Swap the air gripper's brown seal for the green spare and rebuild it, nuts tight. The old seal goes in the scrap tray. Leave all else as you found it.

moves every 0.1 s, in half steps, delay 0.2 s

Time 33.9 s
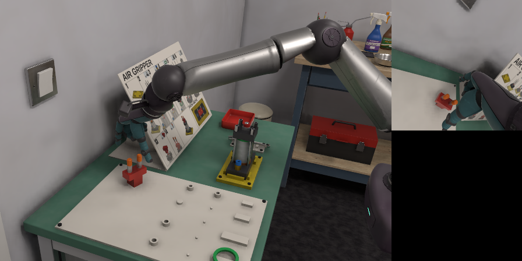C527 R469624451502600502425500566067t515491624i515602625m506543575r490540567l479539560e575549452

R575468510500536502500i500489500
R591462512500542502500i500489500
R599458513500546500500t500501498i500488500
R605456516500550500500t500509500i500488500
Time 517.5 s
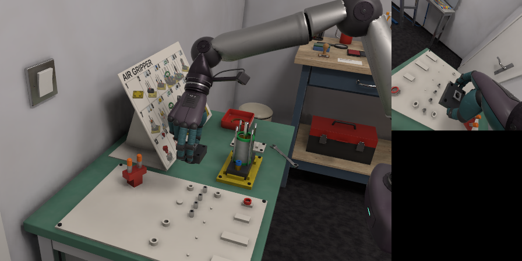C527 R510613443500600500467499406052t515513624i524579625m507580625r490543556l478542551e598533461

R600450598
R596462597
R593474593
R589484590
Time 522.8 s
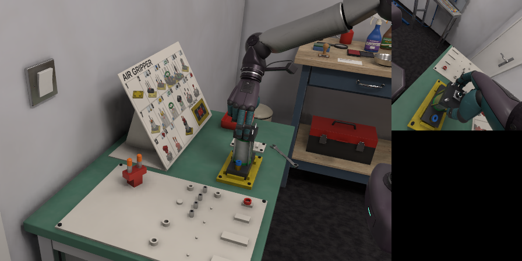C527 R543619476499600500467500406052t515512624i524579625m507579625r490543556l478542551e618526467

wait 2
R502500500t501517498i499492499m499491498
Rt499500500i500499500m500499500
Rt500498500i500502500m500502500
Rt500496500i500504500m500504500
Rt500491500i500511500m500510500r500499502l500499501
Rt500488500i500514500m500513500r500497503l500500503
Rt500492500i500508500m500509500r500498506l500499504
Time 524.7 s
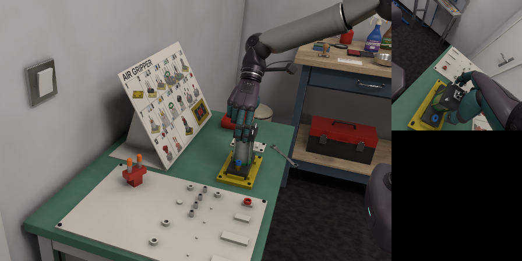C527 R543619476499600500467500406077t515501625i524593625m506592626r490540565l478539560e618526467

R500452498500498500500t500511500i500488500m500488500
R499430494500494500500
R488422480500472498500t500511500i500489500m500488500
R475430460500436498500t500510500i500488500m500488500
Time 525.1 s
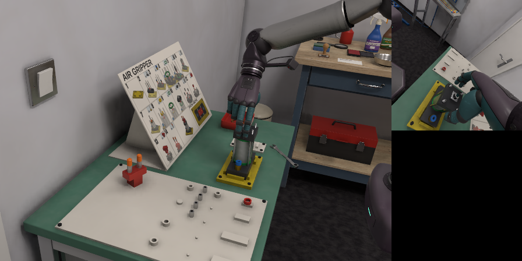C527 R543613476499600500468500405060t515508625i524584626m506584626r490540566l478539560e619525465

R452456437501408496500t500510500i500488500m500487500
R426486416500392498500t500509500i500487500m500487500
R412522404500394498500t500510500m500494500
R408558401500406500500t500510500i500494500m500494500
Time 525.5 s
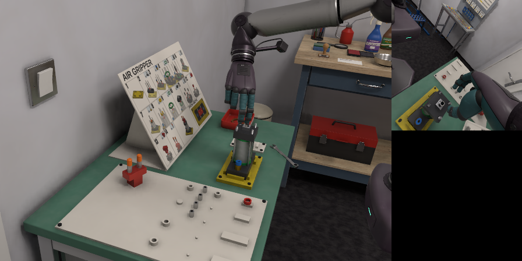C527 R536605467500600500509500400035t515520625i524570626m506569626r490540566l478539560e610529467

R417590411500418500500t500502499i499497499m500497499
R431614423500424500500t501511497i499491498m500491497r500500498l501500498
R448626437500430500500t500504499i499498500m500497499r500500499l501500500
R462626453500436500500t501514497i499494499m500494498r500500498l500500498
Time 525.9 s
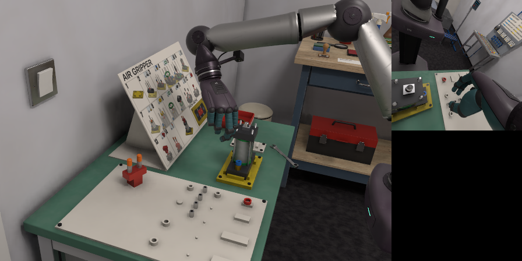C527 R522616453500600500555500417020t515528624i523563625m506563625r490540566l479539559e588544467

R476610467500446500500t499499501i500503501m500503501r500500501l500500501
R485584478500460502500t500503500i500498500m500499500r500500501l500500499
R492556485500474502500t499494502i501504501m500504502l500500501
hold
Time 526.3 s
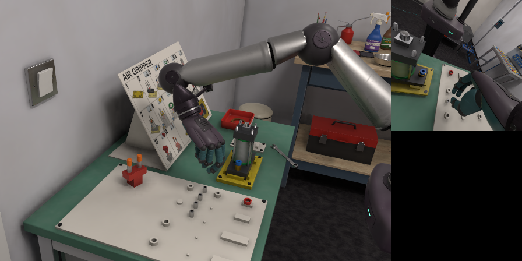C527 R517635447501600500578499438012t515534623i523561625m506560624r490540565l479539559e575556464

hold
R502504500i500501500m500501500
R502500500500498500500
hold
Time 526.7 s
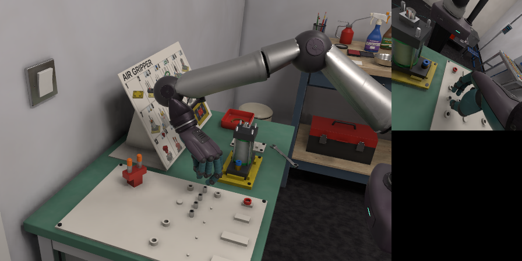C527 R516639446500600500582500443017t515531624i524563625m506563626r490540566l478539559e574558463

hold
hold
R504516501500496500500
R504532499500494502500
R504542499
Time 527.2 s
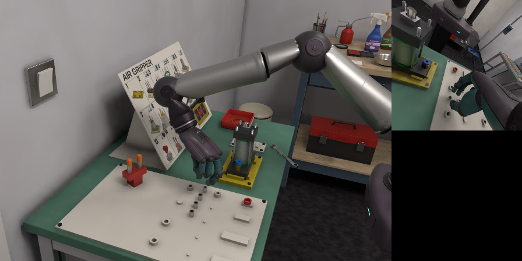C527 R516639446500600500582500443017t515531624i524563625m506563625r490540566l478539559e573559463

R502538498500496500500
R502524500
R502512500
hold
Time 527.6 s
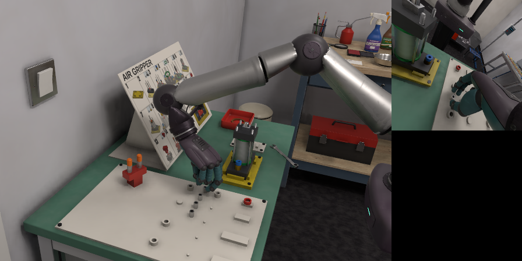C527 R516645445500600500584500446017t515531624i524563625m506563625r490540566l478539559e572561463

hold
hold
Rt500505500i500495500m500495500
hold
Rt500505500i500495500m500495500
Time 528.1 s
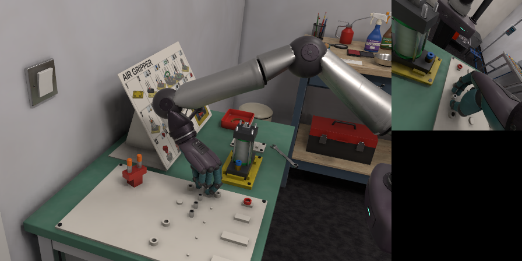C527 R516646445500600500584500446017t515531624i524563625m506563625r490540566l478539559e572562463

Rt500504500i500495500m500495500
Rt500504500i500495500m500495500
Rt500504500i500494500m500495500
Rt500501499i500498499m500499499
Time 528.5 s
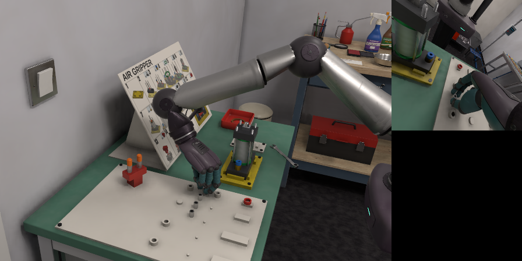C527 R516646445500600500584500446005t515536624i524557626m506556626r490540566l478539559e572562463

Rt501506498i499498498m500498498r500500499
Rt501510496i499497498m500496497r500500497l501500497
Rt502512496i499495498
Rm499495498r500500497
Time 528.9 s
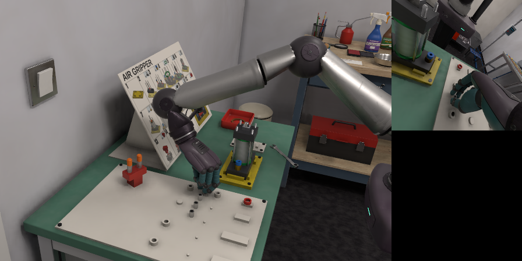C527 R516646445500600500584500446003t515537624i524555625m506555625r490540565l478539559e572562463

Rt501509497r500500497l501501498
Rl501501498
Ri498494498r500500497l500500498
Rr500500497l500500498
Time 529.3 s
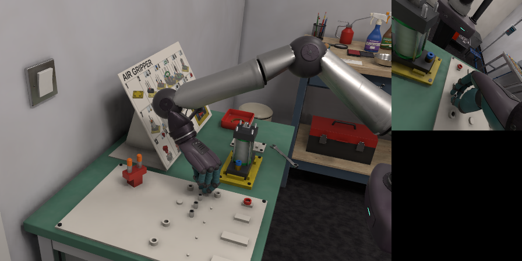C527 R516646445500600500584500446000t515539624i524555625m506553625r490540562l479540556e572562463

hold
Rr500501497l500501498
R502496500
R502482500500500502500
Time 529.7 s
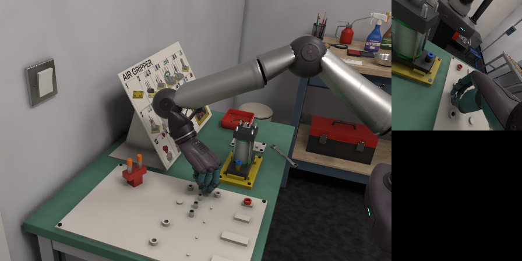C527 R516646445500600500584500446000t515539624i524555625m506553625r490540558l479540553e572562463

R500464502r499501499l500501499
R503444504500506502500
R507432509500514502500
R514430516500526500500t500509497m500497499r500502499e531458506
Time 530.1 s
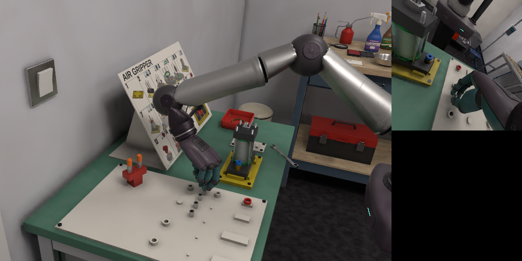C527 R516642446500600500584500445000t515539624i524555625m506553625r490541557l478541552e573559463

R519436523500538500500
R523442527500546500500
R522444529500550500500
R524446529500550500500
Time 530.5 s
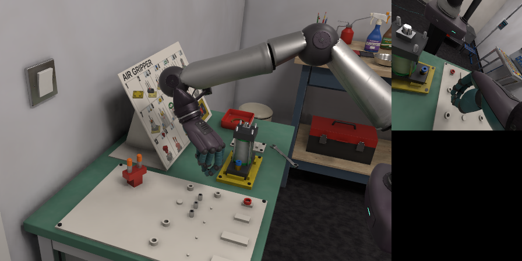C527 R518631448499600500573501432000t514539624i524555625m506554625r490543556l478542551e579552465

R524446529500550500500
R524446529498550500500
R524446529498550500500
R524446529498550500500
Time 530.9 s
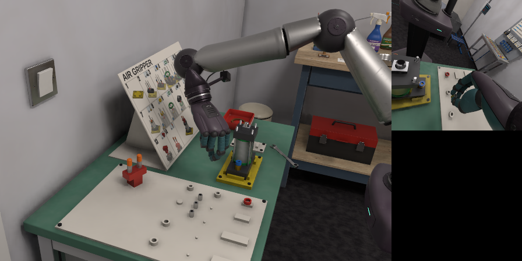C527 R521623453499600501551501414000t514539624i524555625m506554625r490543556l478542551e588544468

R523448527500550500500
R525448527500550500500
R524450529500550500500
R526454534500550500500
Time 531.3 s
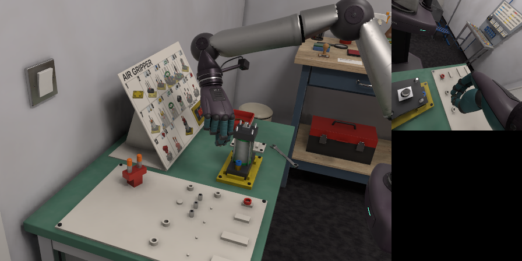C527 R525615457500600500526500403000t514539624i524555625m506554625r490543556l478542551e597537468

R527458538498548500500
R536460553500540500500
R545462572500530502500
R555470592
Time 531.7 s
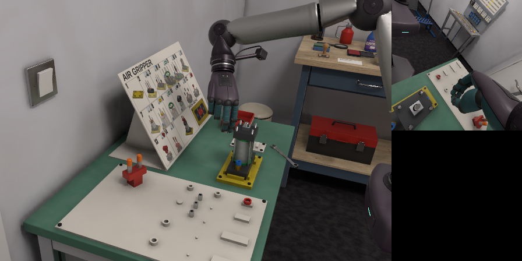C527 R529608463500600500500500400000t514539624i524555625m506554625r490543556l478542551e606531467

R559482602
R551496589t502510497m500495498
R538504567
R523506539500500498500
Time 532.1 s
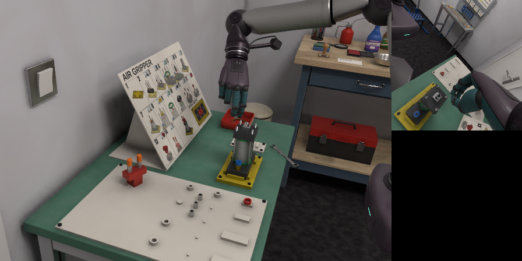C527 R537604478499600500492500400000t515539624i524555625m506554625r490543556l478542551e613530470

hold
hold
hold
hold
